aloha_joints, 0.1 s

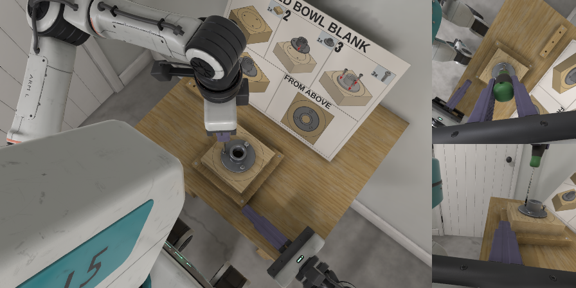R joints 38 74 -75 128 -20 28 -111, 307 -53 851, 9 98 -17, 100 -9 0, 0. L joints 114 27 -81 101 116 -103 -148, 380 79 1023, 0 -1 -100, 74 67 0, 31. Torso joints 257. Base. Camera 196 -101 1641, 23 26 -94, 65 -76 -5
[1.992, 0.464, -1.420, 1.771, 2.017, -1.805, -2.588, 0.24, 0.662, 1.289, -1.306, 2.228, -0.341, 0.486, -1.934, 0.00, 0.257, 0.000, 0.000, 0.000]

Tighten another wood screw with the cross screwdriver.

[2.013, 0.458, -1.436, 1.759, 2.032, -1.807, -2.417, 0.00, 0.662, 1.289, -1.306, 2.227, -0.340, 0.486, -1.935, 0.00, 0.257, 0.000, 0.000, 0.000]
